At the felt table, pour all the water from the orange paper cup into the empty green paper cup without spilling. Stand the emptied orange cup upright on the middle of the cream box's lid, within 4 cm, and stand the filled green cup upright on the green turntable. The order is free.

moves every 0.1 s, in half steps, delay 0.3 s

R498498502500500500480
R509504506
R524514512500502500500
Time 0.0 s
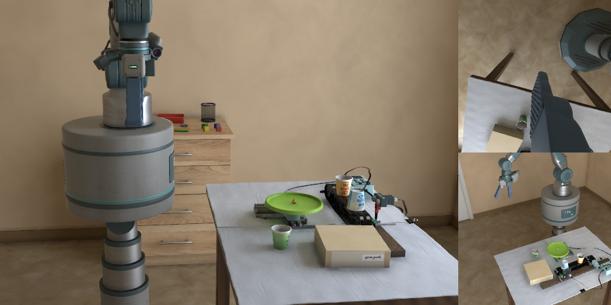C515 R447564553499600499488500599090e431452635

R547528520500506498500
R567540526501512496500
R582550531501520494500
R588554534501528492500
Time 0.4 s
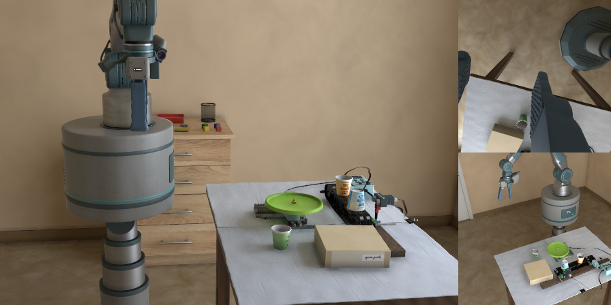C515 R450566555499600500489500599070e432453634

R587554536500534490500
R586552533498538487500
R586550533498540487500
R584550531498540487500
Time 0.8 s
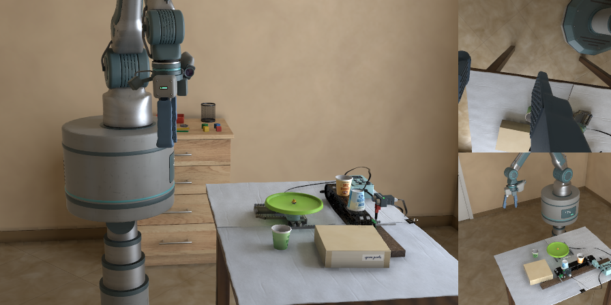C515 R470578561504600500508500600070e440455631

R584550531496538487500
R584552531494538487500
R584550531494538487500
R582550531494538489500
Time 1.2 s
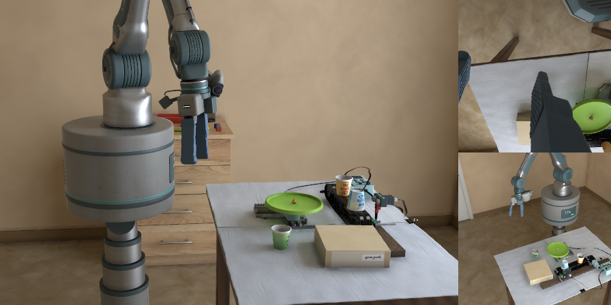C515 R485588566510599497532500595070e446457629

R582550529494538489500
R582552529492538488500
R580550528492538490500
R576548528492536490500
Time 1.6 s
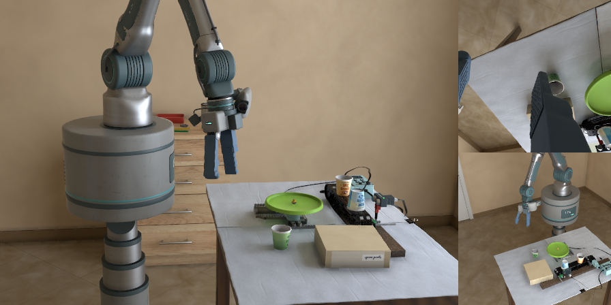C515 R503599572515598489556500583070e456461628

R573546523493532493500
R567546522493528493500
R567548522493522495500
R569554522495518495500
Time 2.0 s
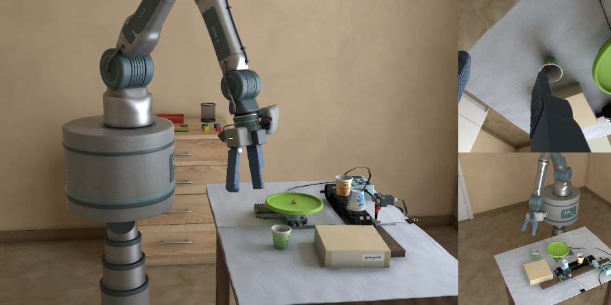C515 R520610577517596480575500566070e469468628

R560554517497512495500
R543550508
R522532502
hold
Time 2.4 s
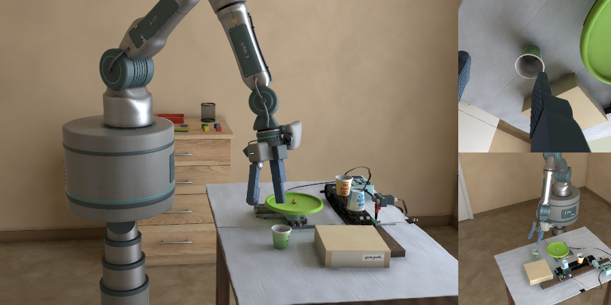C515 R534621581516595474584501554070e482477629

hold
hold
R498498502
R500500502
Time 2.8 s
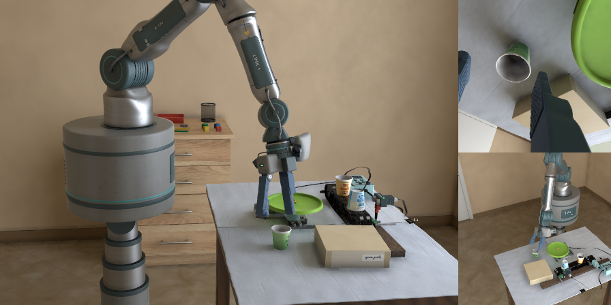C515 R539627581517595473585500553070e489484628

R500510498
R503522494500502500500
R504532490
R504534490
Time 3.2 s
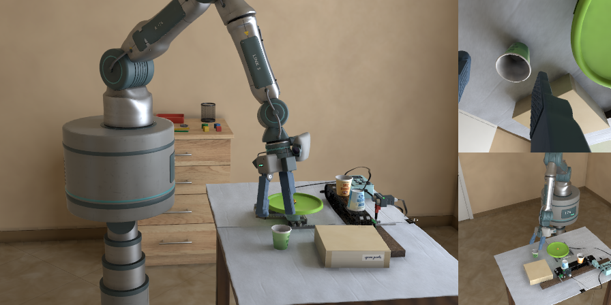C515 R539627581517595473585500553070e489484628

R502532490
R502526490498500500500
R499522492
R499518496
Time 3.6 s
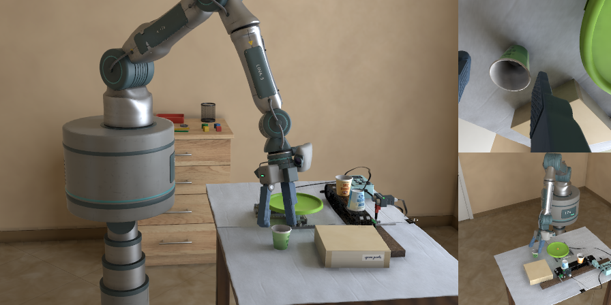C515 R540634579516595474585500552070e491489625

R498510498
hold
R498496502
hold
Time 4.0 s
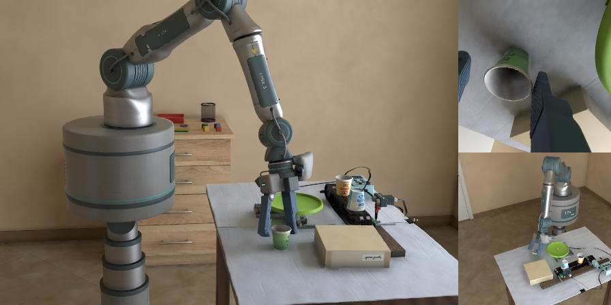C515 R540639577516595473585500552070e493494623

R496496501500500500471
R492498499
R489498496
R490498498
R496494501
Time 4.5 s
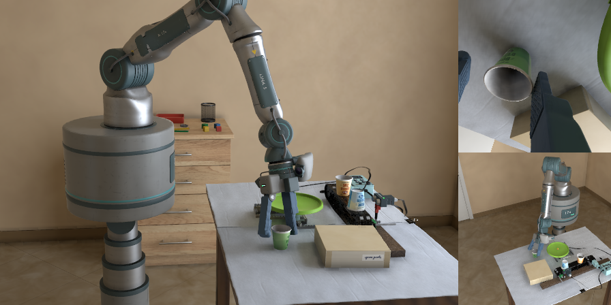C515 R540639577516595473585500552070e493494622

R498486502500500498493
R497472504
R499452506500498500500
R503438515500492500500
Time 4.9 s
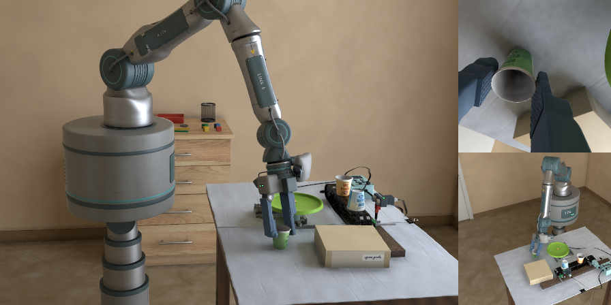C515 R539639577516595473585500552042e493494622

R511424530500484500500
R520424550500476500500
R532438571500470500500
R540460584500468500500
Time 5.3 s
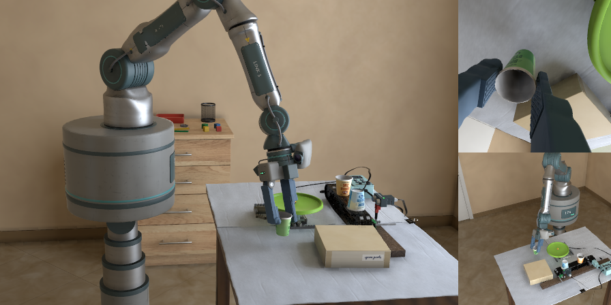C515 R540629578518595474583500555039e490488624

R545480593502468500500
R544492595502468500500
R541500588500474500500
R535506577500482500500
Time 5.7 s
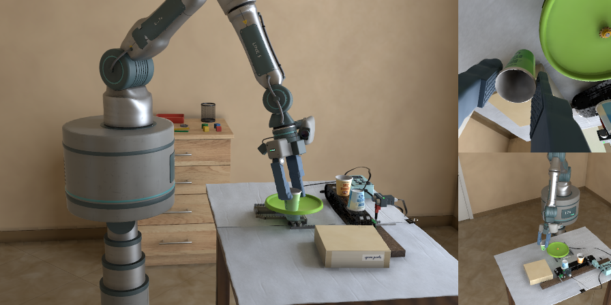C515 R547618592523595478570500572039e487478634

R526512557502490500500
R518514538502496498500
R507510519
R501502508
